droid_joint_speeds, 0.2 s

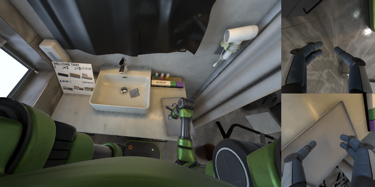R joints 4 -13 115 14 -114 19, 418 -215 879, 44 -1 -90, 83 -37 42, 62, tips 0 -40 145, 12 39 147, -12 39 147. L joints 89 -19 98 -19 -94 -25, 47 479 743, 0 34 -94, -51 -81 -30, 30, tips 0 24 145, 12 -23 146, -12 -23 146. Torso joints 703. Base. Camera 97 7 1692, 49 5 -87, 9 -100 0

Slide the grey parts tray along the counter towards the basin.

[-0.15, -0.04, 0.02, -0.39, -0.05, -0.51, 0.50, 0.000, 0.000, 0.000, 0.000, 0.000, 0.000, 0.000, 0.000, 0.000, 0.00, 0.00, 0.00, 0.00, 0.00, 0.00, 0.77, 0.000, 0.000, 0.000, 0.000, 0.000, 0.000, 0.000, 0.000, 0.000, 0.000, 0.000, 0.000, 0.00]
